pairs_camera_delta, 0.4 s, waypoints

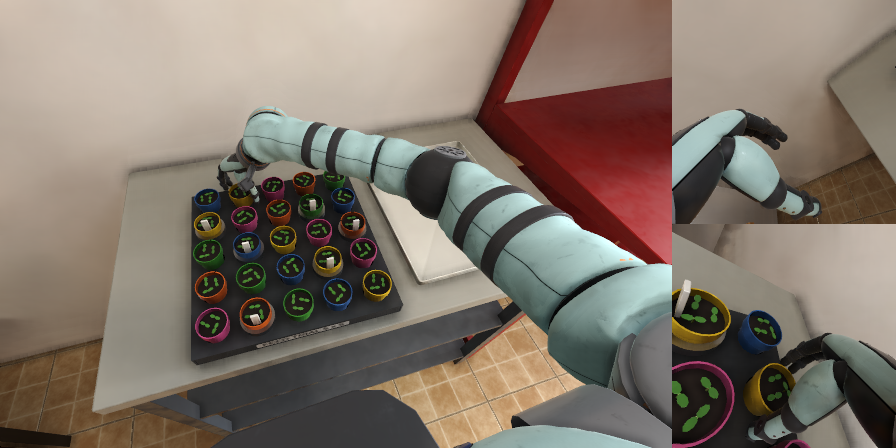R -206 -70 680, -2 61 79, -87 -40 29, 68, tips 13 -1 105, 18 79 105, 3 80 105. L -460 21 341, -2 61 79, 54 67 -50, 68, tips 13 1 105, 18 -80 106, 3 -80 106. Base. Head -18 48. Camera 556, 2 -61 -79

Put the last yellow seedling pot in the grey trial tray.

R: position x=+0 y=-17 z=-23 grip=+12 thumb thumb_x=+0 thumb_y=-9 thumb_z=-1 index index_x=+0 index_y=+10 index_z=-1 middle middle_x=+0 middle_y=+10 middle_z=+0 | L: position x=+0 y=+0 z=+0 rotation rx=+0.0 ry=-0.1 rz=+0.1 grip=+1 thumb thumb_x=+0 thumb_y=+0 thumb_z=+0 index index_x=+0 index_y=+0 index_z=+0 middle middle_x=+0 middle_y=+0 middle_z=+0 | base forward=+0 left=+0 turn_left=+0.0
